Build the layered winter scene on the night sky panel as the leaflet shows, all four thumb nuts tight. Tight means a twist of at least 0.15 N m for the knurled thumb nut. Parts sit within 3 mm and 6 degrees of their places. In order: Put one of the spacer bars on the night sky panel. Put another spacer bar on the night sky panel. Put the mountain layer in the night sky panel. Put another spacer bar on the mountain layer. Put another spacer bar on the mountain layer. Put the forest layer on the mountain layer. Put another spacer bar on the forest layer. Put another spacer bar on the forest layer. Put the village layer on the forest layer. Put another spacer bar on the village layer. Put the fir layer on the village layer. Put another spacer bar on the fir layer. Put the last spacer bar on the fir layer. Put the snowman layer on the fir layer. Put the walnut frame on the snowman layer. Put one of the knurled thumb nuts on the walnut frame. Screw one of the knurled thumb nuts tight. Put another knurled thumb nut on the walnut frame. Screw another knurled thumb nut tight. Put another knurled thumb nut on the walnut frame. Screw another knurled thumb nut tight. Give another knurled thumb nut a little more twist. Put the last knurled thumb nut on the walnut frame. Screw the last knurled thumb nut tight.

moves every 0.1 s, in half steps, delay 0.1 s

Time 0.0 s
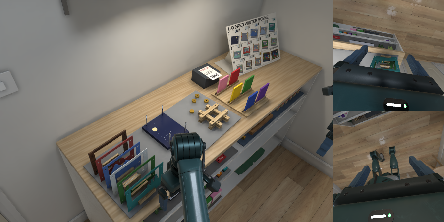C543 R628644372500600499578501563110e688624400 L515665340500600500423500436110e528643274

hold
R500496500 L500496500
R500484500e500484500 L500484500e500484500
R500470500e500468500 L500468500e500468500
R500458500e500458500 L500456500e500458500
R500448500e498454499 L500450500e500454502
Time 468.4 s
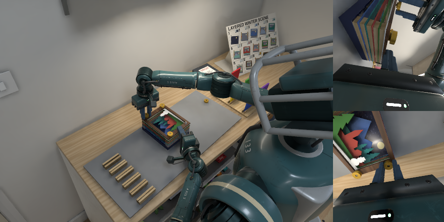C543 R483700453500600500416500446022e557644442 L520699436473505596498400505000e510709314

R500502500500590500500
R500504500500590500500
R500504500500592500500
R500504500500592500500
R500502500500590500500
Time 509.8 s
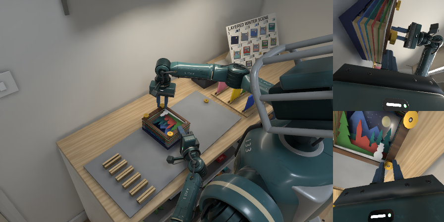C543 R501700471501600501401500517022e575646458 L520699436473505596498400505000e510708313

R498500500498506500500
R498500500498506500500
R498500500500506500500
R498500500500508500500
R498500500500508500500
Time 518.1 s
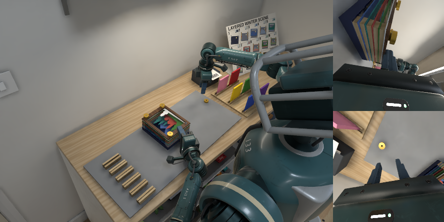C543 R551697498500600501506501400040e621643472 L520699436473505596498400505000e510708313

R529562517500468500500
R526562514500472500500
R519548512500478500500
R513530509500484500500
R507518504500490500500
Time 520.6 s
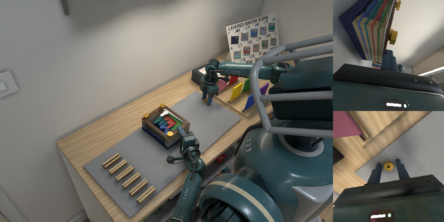C543 R559720502499600500536500407040e626651471 L520699436473505596498400505000e510708313

R498502500500500500460
hold
hold
hold
hold
hold
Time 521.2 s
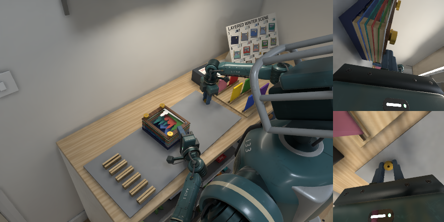C543 R559720502499600500536501407023e626651471 L520699436473505596498400505000e510708313

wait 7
R500498500
R500494500
R498488500
R498482500
R500472502
R500462500500498498500
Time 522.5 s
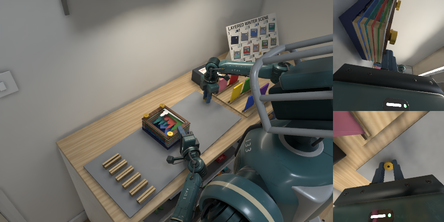C543 R559716502499600500536500407023e626650471 L520699436473505596498400505000e510708313

R495456495500490498500
R491452488500480500500
R489460482500472500500
R489472480500468500500
R486478479500464500500
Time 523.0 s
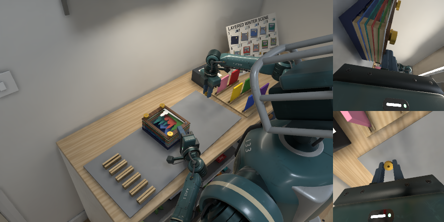C543 R557705499500600500551501414023e627646472 L520699436473505596498400505000e510708314

R487478481500464500500
R486478479498466500500e494488501
R488480478498466500500e494488501
R489480480500466500500e496490501
R489480480500466500500e494494501
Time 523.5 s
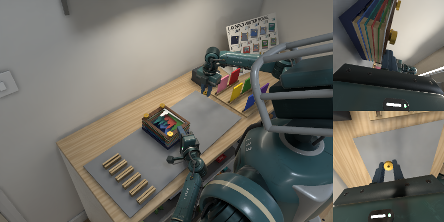C543 R554699493499600500577501436023e626644472 L520699436473505596498400505000e510707313

R488478478500464498500e494492501
R489478480500464498500
R486480479500466500500
R486482477498466500500
R486486477498466500500
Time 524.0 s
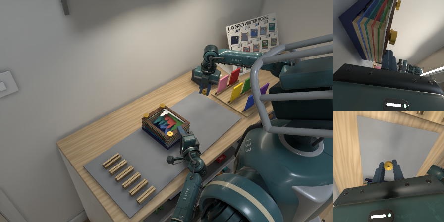C543 R551693487500600500594500465023e625642472 L520699436473505596498400505000e510708313

R485490473500466500500
R483494471500466500500
R482498469500466500500
R481500466500464500500
R481502466500464500500
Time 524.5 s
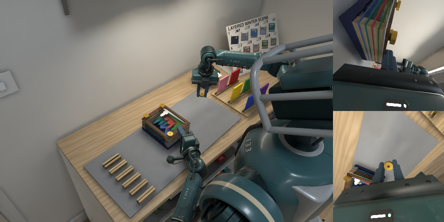C543 R547691478500600500600500498023e621641473 L520699436473505596498400505000e510708313

R479504466500466500500
R479504466500466500500
R481504466498466500500
R481502466498466500500
R479502466500466500500
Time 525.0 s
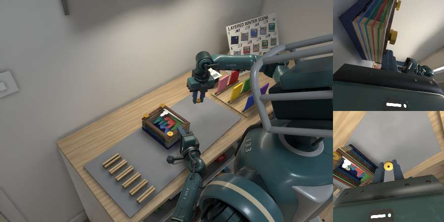C543 R542691469500600499595501532023e617642472 L520699436473505596498400505000e510708313

R479502466500466500500
R479502466500466500500
R479502466500464500500
R479502466500466500500e475494498
R479502466500466500500
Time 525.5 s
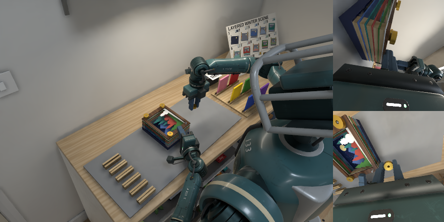C543 R536692459500600500579500562023e610642472 L520699436473505596498400505000e510708313

R479502466500466500500
R479502466498464500500
R481502466500464500500
R481504466500466500500
R482506468500466500500
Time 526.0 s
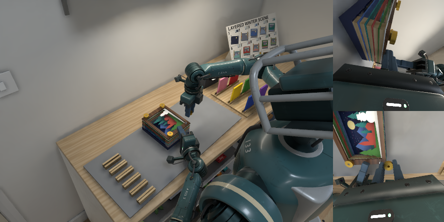C543 R531692449500600500554500584023e603642471 L520699436473505596498400505000e510709314

R483510471500468500500
R489516482500472500500
R496520493500480500500
R500518498498488500500
R498512499
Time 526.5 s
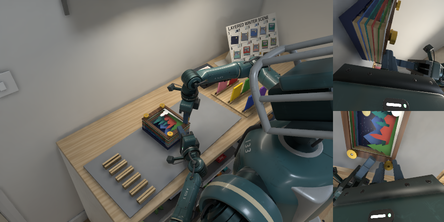C543 R528696444500600500531500595023e598643470 L520699436473505596498400505000e510709314

R498506500
hold
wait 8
R500502502
hold
hold
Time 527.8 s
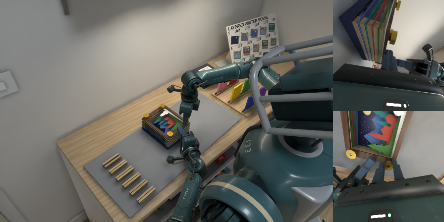C543 R528697444500600499530501595023e598644470 L520699436473505596498400505000e510709314

R499504502
hold
R500504500
R500504500
R500506500
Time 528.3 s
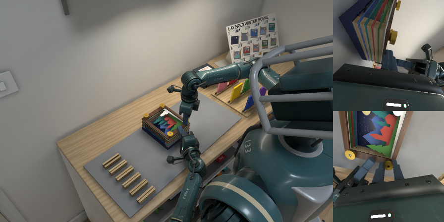C543 R528698444500600499530501595023e598644470 L520699436473505596498400505000e510709314

R499506502
R500506502
R500506500
R500508500
hold
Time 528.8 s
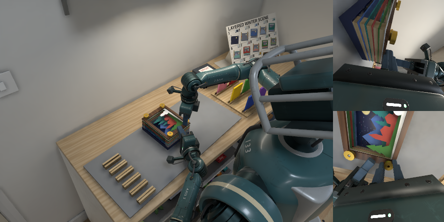C543 R528699444500600499530501595023e598645470 L520699436473505596498400505000e510709314

R500504500
R500504500
R500504502
R500504500
hold
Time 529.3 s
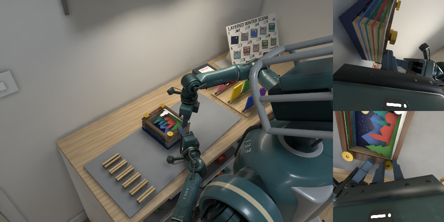C543 R528700444500600499530501595022e598646469 L520699436473505596498400505000e510709314

hold
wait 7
R500502500502514500500
R500502502502550500500
R498504500500578500500
R498504500500590500500
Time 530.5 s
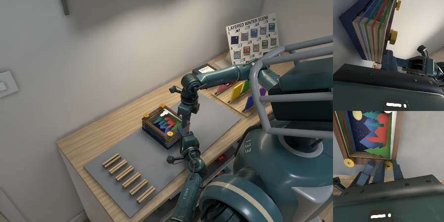C543 R528700444500600500554500584022e598646469 L520699436473505596498400505000e510709314

R499502502500592500500
R500502502500590500500
R500502502500590500500
R500502502500592500500
R500504502500592500500
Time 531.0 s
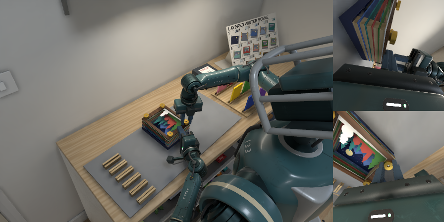C543 R528700443500600500599500513022e598647469 L520699436473505596498400505000e510709314

R500502502500592500500
R500502502500592500500
R500504502500590500500
R500504502500590500500
R500502502500590500500
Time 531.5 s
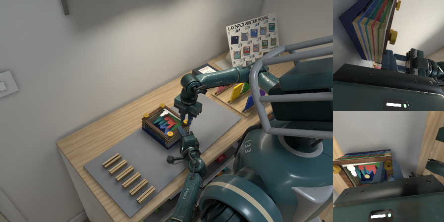C543 R527700443500600500574500433022e598649469 L520699436473505596498400505000e510709314

R500502502500592500500
R500502502500592500500
R500504502500592500500
R500502502500592500500
R500502502500590500500
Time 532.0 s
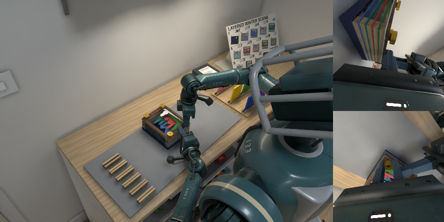C543 R527700444500600500495500400022e598651469 L520699436473505596498400505000e510709314

R500504500500592500500
R500502500500592500500
R500502500500590500500
R500504500500590500500
R500502500500592500500
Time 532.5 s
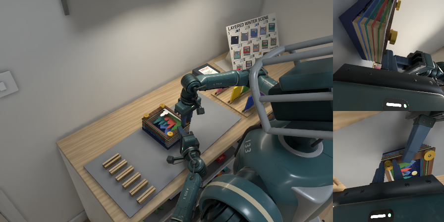C543 R527700444500600500420500440022e598654468 L520699436473505596498400505000e510709314

R500502500500590500500
R500502500500590500500
R500504500500592498500
R500502500500592498500
R500502500500592500500
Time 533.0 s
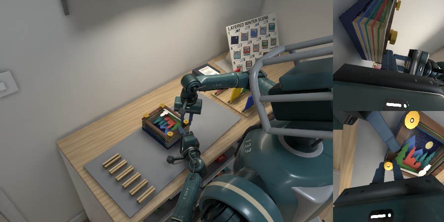C543 R527700444501600500403501523022e598656467 L520699436473505596498400505000e510709314

R500502500500590500500
R500502500500572500500
R500502500500536500500
R500502500500510500500
hold
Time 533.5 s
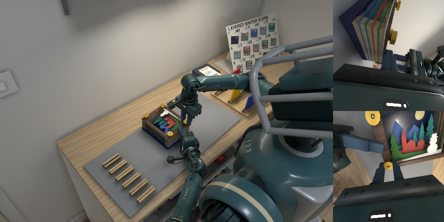C543 R527700444501600500432500574022e598659467 L520699436473505596498400505000e510709314

hold
R500502500500500500514
R500502500500500500510
hold
R499502502
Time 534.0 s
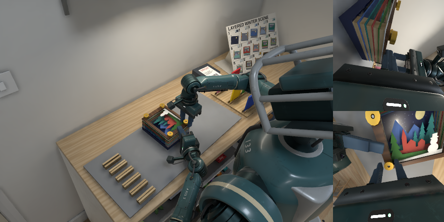C543 R528700444501600500433500574032e598659467 L520699436473505596498400505000e510709314

R499502502498480500500
R499500502500438500500
R498498500500406500500
R500500500500396500500
R500500502500396500500
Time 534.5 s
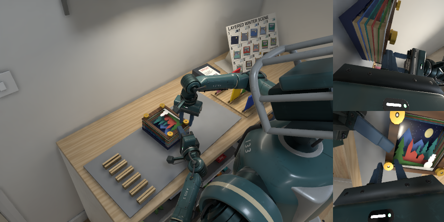C543 R527700444501600500405501531032e598658467 L520699436473505596498400505000e510709314

R500500500500394500500
R498500500500394500500
R499500502500394500500
R500500502500394500500
R500502500500396500500
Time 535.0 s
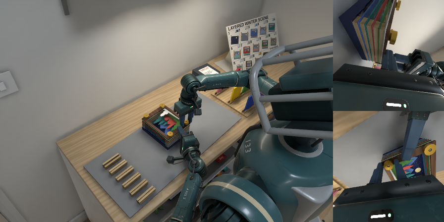C543 R527700444500600501423501436032e598655468 L520699436473505596498400505000e510709314

R498502500500396500500
R498500500500396500500
R500500500500394500500
R500500500500396500500e500484502
R499500502500396500500
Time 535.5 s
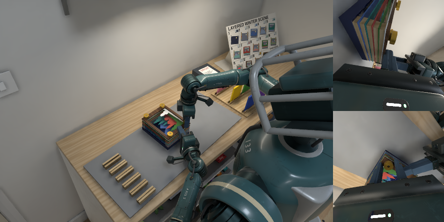C543 R527701444500600501513501401032e598652468 L520699436473505596498400505000e510709314

R500500502500396500500
R500502500500396500500
R498500500500394500500
R500500500500394498500
R500500502500394498500
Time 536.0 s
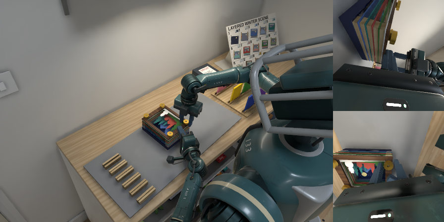C543 R527700443499600501591501458032e598649469 L520699436473505596498400505000e510708313

R499500502500396500500
R499500502500396500500
R500500500500396500500
R500500500500396500500
R500500500500396500500
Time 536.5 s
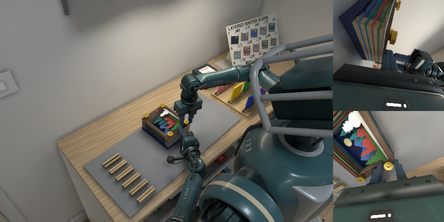C543 R528700444499600500584501554032e598648469 L520699436473505596498400505000e510708313

R500500500500396498500
R500500500500414498500
R498502500500456500500
R499502502
hold
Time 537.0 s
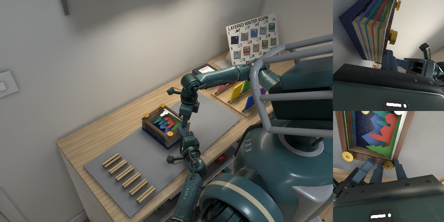C543 R528700444500600500530500596032e598646469 L520699436473505596498400505000e510708313

R500500500500502500490
hold
hold
R500502502500500500496
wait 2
R500502502500544498500
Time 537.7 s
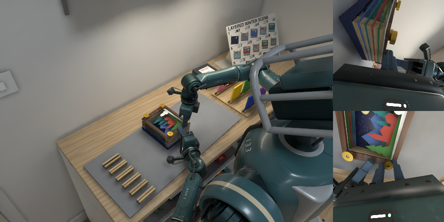C543 R528700444499600500530500595024e598646469 L520699436473505596498400505000e510708313

R500502502500590498500
R500502502500604500500
R500502500500604500500
R500502500500606500500
R500502500500606500500
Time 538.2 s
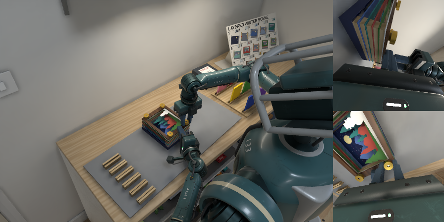C543 R528700444500600500591500542024e598648469 L520699436473505596498400505000e510708313

R500502500500604500500e500500500
R500502502500604500500
R500502502500606500500
R499502502500606500500
R499502502500604500500
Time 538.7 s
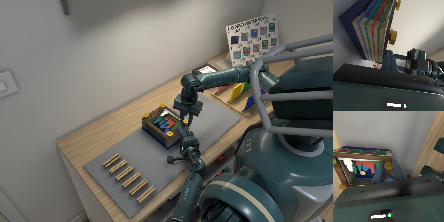C543 R527700443500600500584500445024e598649469 L520699436473505596498400505000e510708313

R499502502500604500500
R499502502500606500500
R499500502500606500500
R499502502500606500500
R499502502500606500500
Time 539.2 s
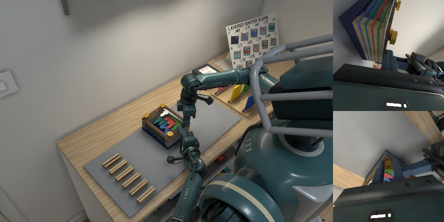C543 R527700444500600500499500400024e598651468 L520699436473505596498400505000e510708313

R499502502502606500500
R499502502502606500500
R499502502500604500500
R499500502500606500500
R499502502500606500500
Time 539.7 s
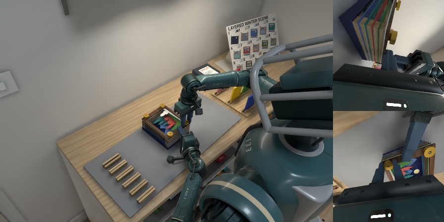C543 R527700444501600500415501448024e598654468 L520699436473505596498400505000e510708313

R499502502500606500500
R499502502500604500500e500504500
R499502502502604500500
R499502502500606500500
R499500502500598500500
